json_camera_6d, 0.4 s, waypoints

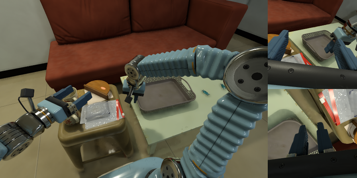R -10 52 640, -10 59 80, -99 -13 -3, 22. L -211 14 481, 49 -54 69, 87 22 -44, 94. Camera 1061, 0 -71 -71
{"right": {"position": [-0.010, 0.052, 0.640], "rotation": [-0.089, 0.797, -0.597, -0.991, -0.130, -0.026], "gripper": 0.022}, "left": {"position": [-0.211, 0.014, 0.481], "rotation": [-0.079, -0.814, -0.575, 0.871, 0.225, -0.437], "gripper": 0.094}}

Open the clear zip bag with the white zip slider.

{"right": {"position": [-0.049, 0.094, 0.682], "rotation": [0.197, 0.734, -0.650, -0.980, 0.125, -0.155], "gripper": 0.025}, "left": {"position": [-0.211, 0.014, 0.482], "rotation": [-0.078, -0.814, -0.576, 0.870, 0.226, -0.438], "gripper": 0.094}}
